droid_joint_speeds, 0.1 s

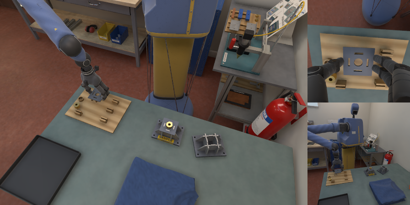R joints 91 82 -116 131 -70 -16 65, 445 -478 82, 1 1 -100, 33 95 2, 78, tips 0 -52 176, 15 48 178, -15 49 178. Torso joints 837. Camera 1109 -110 941, -58 -2 -81, -4 100 0

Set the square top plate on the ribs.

[0.26, -0.47, -0.15, 0.10, -0.04, 0.13, 0.42, 0.59, 0.000, 0.000, 0.000, 0.000, 0.000, 0.000, 0.000, 0.000, 0.000, 0.007]
